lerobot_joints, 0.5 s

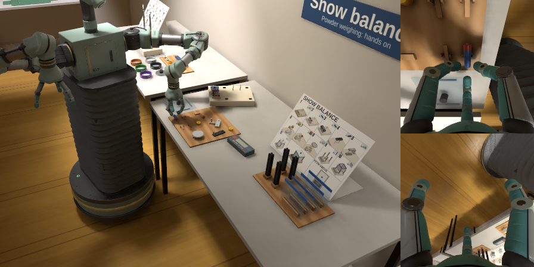R joints 125 67 -93 123 -113 135 99, 339 -329 304, 0 0 -100, 0 100 0, 142, tips 0 -82 147, 71 41 147, -71 41 147. L joints 91 55 -110 130 -128 90 -26, 368 251 37, 0 1 -100, 26 -96 -1, 28, tips 0 22 147, 19 -11 147, -19 -11 147. Torso joints 279. Base. Camera 1681 -693 1029, -62 53 -58, 64 77 2
{"right_j1.pos": 124.7, "right_j2.pos": 67.3, "right_j3.pos": -93.1, "right_j4.pos": 123.3, "right_j5.pos": -112.7, "right_j6.pos": 135.0, "right_j7.pos": 99.4, "right_grip.pos": 100, "right_thumb_x.pos": 0.0, "right_thumb_y.pos": -81.8, "right_thumb_z.pos": 146.7, "right_index_x.pos": 70.7, "right_index_y.pos": 40.8, "right_index_z.pos": 146.7, "right_middle_x.pos": -70.7, "right_middle_y.pos": 40.8, "right_middle_z.pos": 146.7, "left_j1.pos": 91.4, "left_j2.pos": 55.4, "left_j3.pos": -109.8, "left_j4.pos": 129.8, "left_j5.pos": -128.2, "left_j6.pos": 90.0, "left_j7.pos": -25.5, "left_grip.pos": 19, "left_thumb_x.pos": 0.0, "left_thumb_y.pos": 21.9, "left_thumb_z.pos": 147.0, "left_index_x.pos": 18.9, "left_index_y.pos": -10.8, "left_index_z.pos": 146.7, "left_middle_x.pos": -18.7, "left_middle_y.pos": -11.0, "left_middle_z.pos": 146.9, "t1.pos": 279.4, "forward.pos": 0.0, "left.pos": 0.0, "turn_left.pos": 0.0}

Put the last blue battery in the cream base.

{"right_j1.pos": 124.7, "right_j2.pos": 67.3, "right_j3.pos": -93.1, "right_j4.pos": 123.3, "right_j5.pos": -112.6, "right_j6.pos": 135.0, "right_j7.pos": 99.4, "right_grip.pos": 100, "right_thumb_x.pos": 0.0, "right_thumb_y.pos": -81.8, "right_thumb_z.pos": 146.7, "right_index_x.pos": 70.7, "right_index_y.pos": 40.8, "right_index_z.pos": 146.8, "right_middle_x.pos": -70.7, "right_middle_y.pos": 40.8, "right_middle_z.pos": 146.8, "left_j1.pos": 88.7, "left_j2.pos": 54.7, "left_j3.pos": -110.4, "left_j4.pos": 128.3, "left_j5.pos": -130.3, "left_j6.pos": 88.1, "left_j7.pos": -24.6, "left_grip.pos": 20, "left_thumb_x.pos": 0.0, "left_thumb_y.pos": 22.0, "left_thumb_z.pos": 147.0, "left_index_x.pos": 18.7, "left_index_y.pos": -11.4, "left_index_z.pos": 147.0, "left_middle_x.pos": -18.8, "left_middle_y.pos": -11.1, "left_middle_z.pos": 146.9, "t1.pos": 279.4, "forward.pos": 0.0, "left.pos": 0.0, "turn_left.pos": 0.0}
